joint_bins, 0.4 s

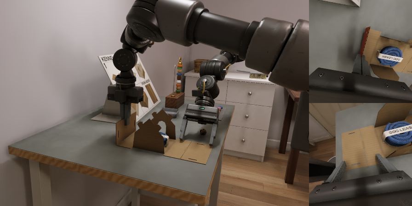R joints 93 24 -112 116 -29 2 -102, 413 19 17, -13 66 -74, 98 19 0, 90. L joints 107 6 -120 66 -71 27 71, 627 134 64, -1 0 -100, -98 -20 1, 1. Torso joints 617. Camera 112 774 346, 51 -82 -25, -84 -54 4

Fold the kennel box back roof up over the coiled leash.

128 128 128 128 128 128 128 209 130 128 129 128 126 130 127 1 128
